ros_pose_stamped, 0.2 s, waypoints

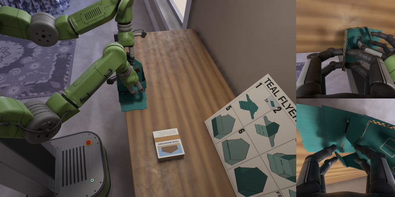R 485 67 790, 32 24 -92, -12 97 22, 42, tips 19 -29 147, 18 29 147, -18 30 147, -18 -31 146. L 476 163 861, -2 -16 -99, -13 -98 16, 0, tips 18 5 129, 18 -9 129, -18 -9 129, -18 6 127. Base. Camera 369 -501 1406, 19 60 -78, 96 -29 1
right_pose: {position: {x: 0.4853, y: 0.0672, z: 0.7902}, orientation: {x: -0.039, y: 0.978, z: 0.117, w: 0.167}}
right_gripper: {position: 0.0422}
right_thumb: {thumb_x: 0.0187, thumb_y: -0.0294, thumb_z: 0.1466}
right_index: {index_x: 0.0184, index_y: 0.0288, index_z: 0.1466}
right_middle: {middle_x: -0.0184, middle_y: 0.0296, middle_z: 0.1467}
right_ring: {ring_x: -0.0184, ring_y: -0.0307, ring_z: 0.1464}
left_pose: {position: {x: 0.4761, y: 0.1632, z: 0.8609}, orientation: {x: 0.995, y: -0.065, z: -0.003, w: 0.080}}
left_gripper: {position: 0.0000}
left_thumb: {thumb_x: 0.0176, thumb_y: 0.0054, thumb_z: 0.1287}
left_index: {index_x: 0.0184, index_y: -0.0090, index_z: 0.1288}
left_middle: {middle_x: -0.0184, middle_y: -0.0087, middle_z: 0.1289}
left_ring: {ring_x: -0.0184, ring_y: 0.0062, ring_z: 0.1268}
base: {forward: 0.0000, left: 0.0000, turn_left: 0.000}

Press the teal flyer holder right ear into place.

right_pose: {position: {x: 0.4918, y: 0.0479, z: 0.8179}, orientation: {x: -0.212, y: 0.962, z: 0.074, w: 0.156}}
right_gripper: {position: 0.0454}
right_thumb: {thumb_x: 0.0187, thumb_y: -0.0304, thumb_z: 0.1467}
right_index: {index_x: 0.0184, index_y: 0.0306, index_z: 0.1466}
right_middle: {middle_x: -0.0184, middle_y: 0.0315, middle_z: 0.1466}
right_ring: {ring_x: -0.0184, ring_y: -0.0316, ring_z: 0.1466}
left_pose: {position: {x: 0.4750, y: 0.1627, z: 0.8572}, orientation: {x: 0.995, y: -0.067, z: -0.005, w: 0.078}}
left_thumb: {thumb_x: 0.0182, thumb_y: -0.0087, thumb_z: 0.1169}
left_index: {index_x: 0.0184, index_y: 0.0110, index_z: 0.1158}
left_middle: {middle_x: -0.0174, middle_y: 0.0131, middle_z: 0.1130}
left_ring: {ring_x: -0.0184, ring_y: -0.0098, ring_z: 0.1168}
base: {forward: -0.0004, left: -0.0001, turn_left: 0.000}
